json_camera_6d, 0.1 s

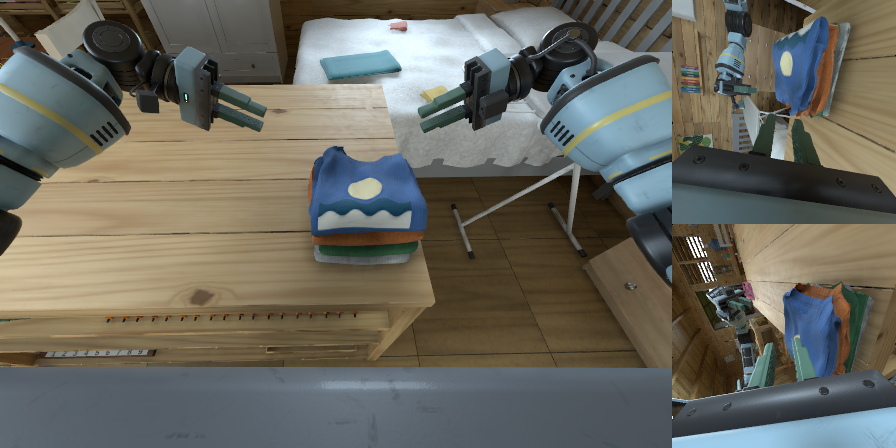R 163 -189 453, -90 34 26, 39 44 81, 24. L -140 -189 447, 91 31 28, -40 44 80, 24. Base. Head 0 55. Camera 1269, 0 -57 -82
{"right": {"position": [0.163, -0.189, 0.453], "rotation": [-0.163, -0.832, 0.530, 0.394, 0.437, 0.809], "gripper": 0.024}, "left": {"position": [-0.140, -0.189, 0.447], "rotation": [-0.128, 0.840, -0.527, -0.399, 0.443, 0.803], "gripper": 0.024}, "base": [0.000, 0.000, 0.000], "head": [0.002, 0.960]}

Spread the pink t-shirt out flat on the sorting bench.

{"right": {"position": [0.162, -0.189, 0.453], "rotation": [-0.164, -0.832, 0.530, 0.394, 0.437, 0.808], "gripper": 0.024}, "left": {"position": [-0.140, -0.189, 0.447], "rotation": [-0.127, 0.840, -0.527, -0.398, 0.444, 0.803], "gripper": 0.024}, "base": [0.000, 0.016, -0.002], "head": [0.002, 0.959]}
